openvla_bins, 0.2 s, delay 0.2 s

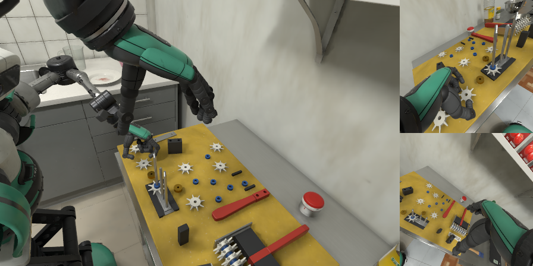R -54 -22 326, -6 80 59, 87 -25 42, 96, tips 15 -12 123, 21 106 124, 4 106 125, -13 107 122, -28 104 102. L -196 90 744, 1 97 25, -99 5 -15, 29, tips 16 -17 107, 16 -77 107, 6 -44 74, -10 -40 65, -21 -39 59. Base. Camera 613, 6 -80 -59

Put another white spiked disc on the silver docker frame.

128 128 128 128 128 128 255 128 128 128 128 128 128 128 128 128 128 128 128 128 128 128 127 128 129 129 129 130 78 128 128 128 128 128 128 128 128 128 128 128 128 128 128 128 128 128 128
